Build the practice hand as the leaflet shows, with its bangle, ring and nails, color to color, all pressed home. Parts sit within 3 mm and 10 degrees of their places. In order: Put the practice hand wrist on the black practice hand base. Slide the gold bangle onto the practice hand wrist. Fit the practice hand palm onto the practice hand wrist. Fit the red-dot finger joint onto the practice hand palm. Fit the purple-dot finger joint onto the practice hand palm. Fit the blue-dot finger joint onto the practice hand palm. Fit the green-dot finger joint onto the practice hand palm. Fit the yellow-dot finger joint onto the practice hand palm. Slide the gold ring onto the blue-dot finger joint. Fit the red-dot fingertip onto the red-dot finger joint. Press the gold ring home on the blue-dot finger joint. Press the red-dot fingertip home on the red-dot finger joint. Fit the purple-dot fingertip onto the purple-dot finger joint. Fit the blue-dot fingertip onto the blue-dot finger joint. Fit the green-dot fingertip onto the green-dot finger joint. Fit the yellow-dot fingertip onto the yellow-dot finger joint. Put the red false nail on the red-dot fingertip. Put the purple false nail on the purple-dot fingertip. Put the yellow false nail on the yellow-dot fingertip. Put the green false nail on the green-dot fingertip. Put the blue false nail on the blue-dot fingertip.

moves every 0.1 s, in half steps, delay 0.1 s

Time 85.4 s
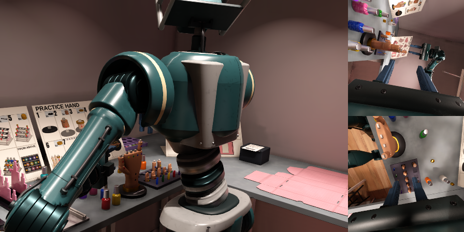C510 R477575582500600499419500559032e546505606 L456580514525500597500400500056e448569386

R516544572e529520501
R517554569
R518560565
R520562559
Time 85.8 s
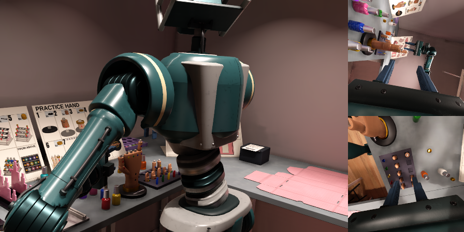C510 R481587599500600499419501558032e553510606 L456580514525500597500400500056e448570386

R521564555
R518562548
R513558538
R508554525
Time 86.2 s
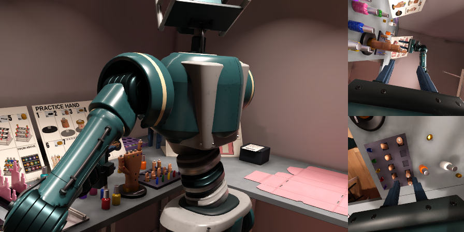C510 R485599608500600499419501559032e554514607 L456580514525500597500400500056e448570386

R505544514
R503534505e489504501
R502524501
R500514500
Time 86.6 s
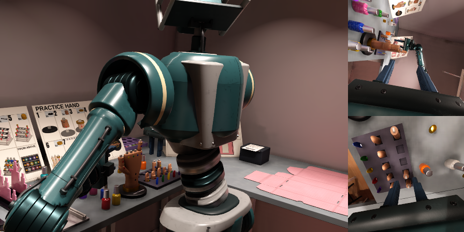C510 R486608611500600499419500558032e553517607 L456580514525500597500400500056e448570386

hold
hold
hold
R498506499500500500496
R498512499
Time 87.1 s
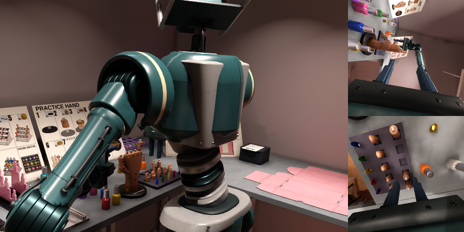C510 R485609611500600499419500559028e552518607 L456580514525500597500400500056e448569386

R499518498
R499524498
R498530499
R498534499
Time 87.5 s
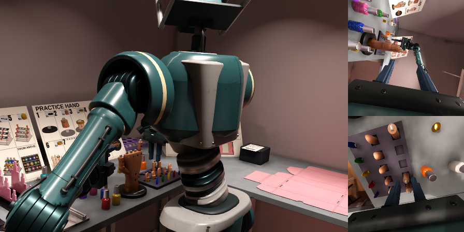C510 R485614610500600499419500558028e550520607 L456580514525500597500400500056e448569386

R499532498
R497528495
R498518499
R500512500
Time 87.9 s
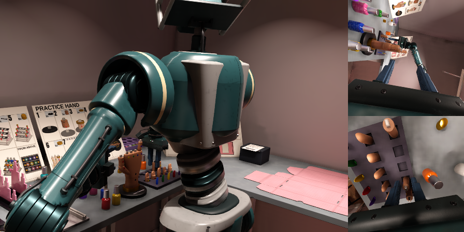C510 R485620610500600499419500559028e547522607 L456580514525500597500400500056e448569386

R499506502
hold
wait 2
R500500500500500500480
hold
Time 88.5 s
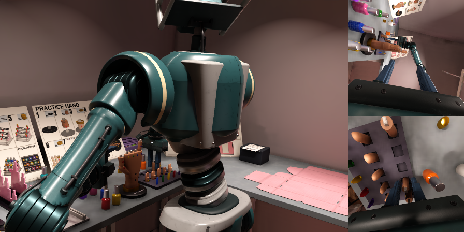C510 R485621610500600499419500558028e547523607 L456580514525500597500400500056e448569386

hold
hold
hold
hold
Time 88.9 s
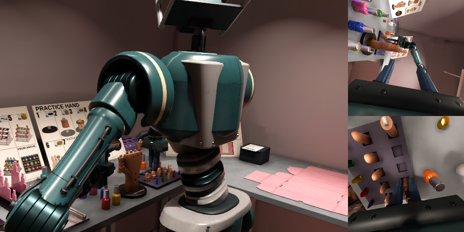C510 R485621610500600499419500558015e547523607 L456580514525500597500400500056e448569386

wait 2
R501492498
R501484498
R500472500
R500462500
R501454498
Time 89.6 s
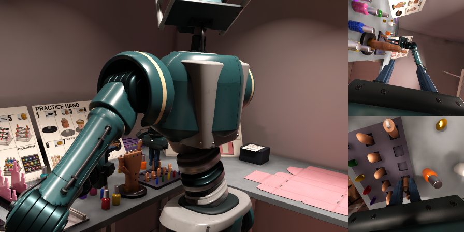C510 R485617610500600499419500558015e549521607 L456580514525500597500400500056e448569386

R498448491
R492448481
R481446470e498474499
R472444457e484472500
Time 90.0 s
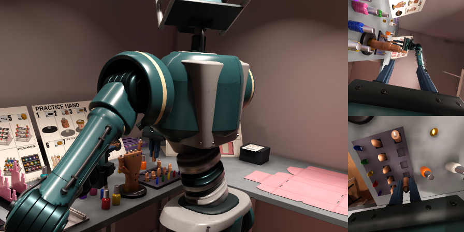C510 R483606607500600499419500559015e551516607 L456580514525500597500400500056e448569386

R467442444
R463440437
R458440433
R458442431
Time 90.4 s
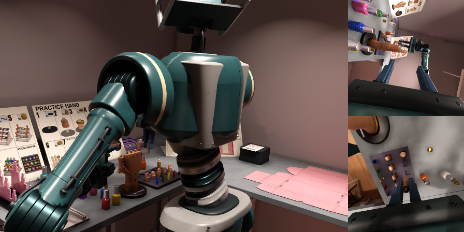C510 R477595597500600500419500558015e547512607 L456580514525500597500400500056e448570386

R460448432
R463458428
R466466425e445474490
R468468423500502500500e443472487
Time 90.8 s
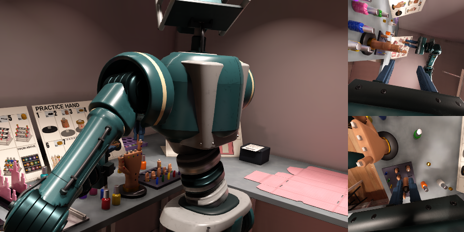C510 R468583580500600499419500558015e534506605 L456580514525500597500400500056e448569386

R471468422e444476483
R481476429e455482484
R491482440
R505490450498502499500
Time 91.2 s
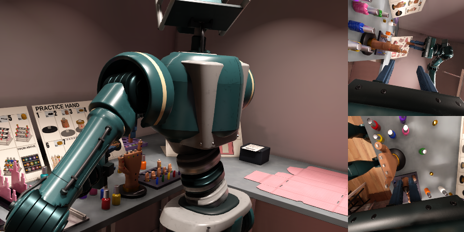C510 R463577566500600500419500559015e525502603 L456580514525500597500400500056e448570386

R517500459
R525506467
R525508476
R521510485
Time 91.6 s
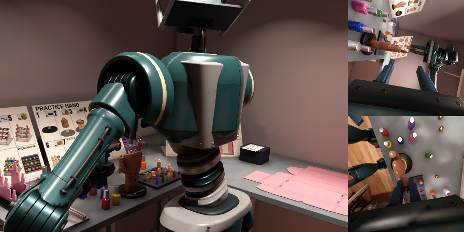C510 R466577556500600499420500560015e522501602 L456580514525500597500400500056e448570386

R515510491500500500500
R509508496
R504504499
R502502501
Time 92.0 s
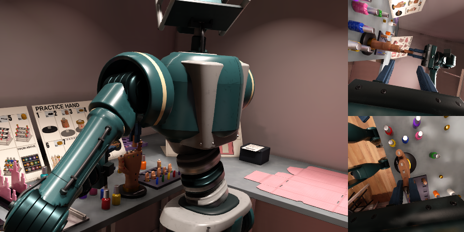C510 R469578554500600499420500560015e523502602 L456580514525500597500400500056e448570386

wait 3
R500500500
R500502500
R502504501
R504506501
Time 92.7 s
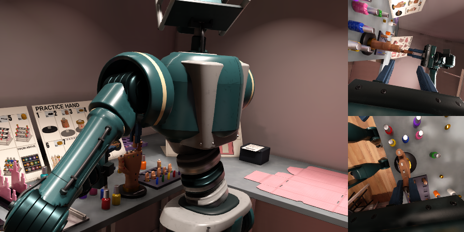C510 R469579554500600499420500560015e523502602 L456580514525500597500400500056e448570386

R502508501
R500510500
R500512500
R500510500
